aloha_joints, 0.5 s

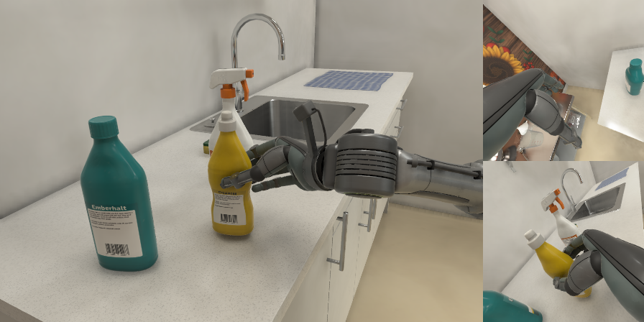R joints 10 -6 101 -71 -80 139, 614 -405 1033, 79 -45 -42, -50 -87 0, 43, tips 18 27 148, 24 88 149, 5 88 149, -15 84 145, -33 85 130. L joints 71 -20 83 -20 -115 22, 702 -102 1345, 0 0 -100, -100 0 0, 114, tips 18 13 147, 25 -124 148, 5 -124 149, -15 -125 145, -33 -123 122. Torso joints 927. Camera 765 168 1308, -26 -88 -39, -96 29 -4
[1.239, -0.343, 1.452, -0.340, -2.012, 0.381, 1.00, 0.018, 0.013, 0.147, 0.025, -0.124, 0.148, 0.005, -0.124, 0.149, -0.015, -0.125, 0.145, -0.033, -0.123, 0.122, 0.169, -0.111, 1.759, -1.242, -1.400, 2.429, 0.38, 0.018, 0.027, 0.148, 0.024, 0.088, 0.149, 0.005, 0.088, 0.149, -0.015, 0.084, 0.145, -0.033, 0.085, 0.130, 0.927]

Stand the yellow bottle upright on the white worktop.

[1.239, -0.343, 1.454, -0.341, -2.013, 0.380, 1.00, 0.018, 0.013, 0.147, 0.025, -0.124, 0.148, 0.005, -0.124, 0.149, -0.015, -0.125, 0.145, -0.033, -0.123, 0.122, 0.162, -0.113, 1.740, -1.249, -1.388, 2.453, 0.24, 0.020, 0.058, 0.139, 0.024, 0.073, 0.146, 0.005, 0.076, 0.146, -0.014, 0.079, 0.144, -0.033, 0.085, 0.130, 0.927]
